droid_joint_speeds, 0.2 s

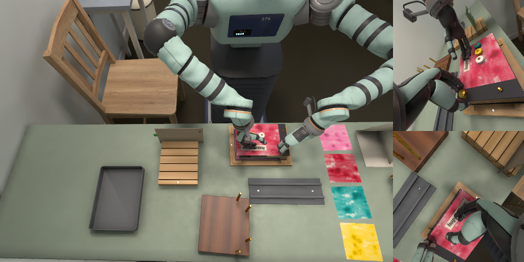R joints 126 44 -117 97 135 -46 173, 548 1 92, 18 80 -57, -12 -56 -82, 35, tips 12 15 104, 20 63 105, 5 63 105. L joints 90 63 -75 105 101 -53 19, 553 100 76, 0 0 -100, -54 84 0, 26, tips 13 -20 104, 20 -59 105, 5 -57 105. Torso joints 150. Base. Camera 892 -164 883, -45 -6 -89, -2 100 -5

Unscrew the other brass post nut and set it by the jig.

[0.00, 0.00, 0.00, 0.00, 0.00, 0.00, 0.00, 0.49, 0.000, 0.000, 0.000, 0.000, 0.000, 0.000, 0.000, 0.000, 0.000, 0.00, -0.01, 0.00, 0.00, -0.01, 0.00, 0.00, 0.78, 0.000, -0.010, 0.000, 0.000, 0.010, 0.000, 0.000, 0.008, 0.002, 0.000, 0.000, 0.000, 0.00]
